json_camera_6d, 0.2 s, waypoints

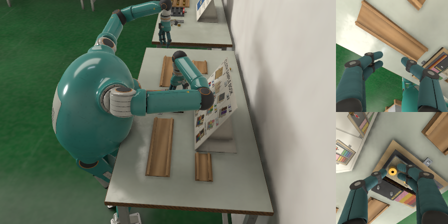R 52 -81 1503, -2 77 64, -83 35 -44, 22, tips 0 -20 146, 12 19 147, -12 20 146. L -16 -417 1705, -1 77 64, 44 57 -69, 40, tips 0 29 145, 12 -28 146, -12 -28 146. Base. Camera 1813, 1 -77 -64
{"right": {"position": [0.052, -0.081, 1.503], "rotation": [0.563, 0.538, -0.627, -0.826, 0.349, -0.442], "gripper": 0.022, "thumb": [0.000, -0.020, 0.146], "index": [0.012, 0.019, 0.147], "middle": [-0.012, 0.020, 0.146]}, "left": {"position": [-0.016, -0.417, 1.705], "rotation": [0.895, -0.274, 0.351, 0.445, 0.575, -0.687], "gripper": 0.040, "thumb": [0.000, 0.029, 0.145], "index": [0.012, -0.028, 0.146], "middle": [-0.012, -0.028, 0.146]}, "base": [0.000, 0.000, 0.000]}

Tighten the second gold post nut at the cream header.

{"right": {"position": [0.052, -0.080, 1.504], "rotation": [0.861, 0.337, -0.380, -0.508, 0.542, -0.670], "gripper": 0.023, "thumb": [0.000, -0.020, 0.146], "index": [0.012, 0.019, 0.147], "middle": [-0.012, 0.020, 0.146]}, "left": {"position": [-0.016, -0.417, 1.705], "rotation": [0.895, -0.274, 0.351, 0.445, 0.574, -0.687], "gripper": 0.040, "thumb": [0.000, 0.029, 0.146], "index": [0.012, -0.027, 0.146], "middle": [-0.012, -0.028, 0.146]}, "base": [0.000, 0.000, 0.000]}
